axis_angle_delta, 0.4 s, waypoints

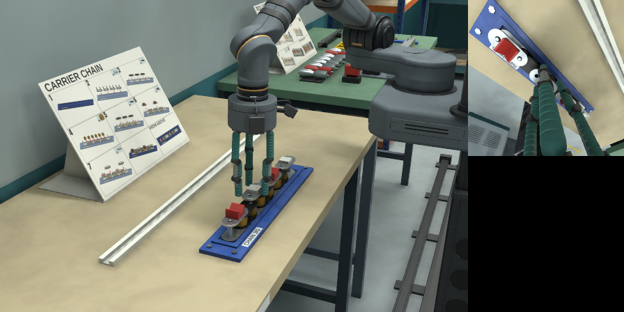R 351 390 921, 1 0 -100, 100 0 1, 49. Base. Camera -81 1454 1471, 37 -84 -39, -91 -41 0

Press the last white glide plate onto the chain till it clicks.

position: 0.0 0.0 -0.9; rotation: 0.08 0.00 1.00 0.5; gripper: 4.0
base: 0.0 0.1 0.0
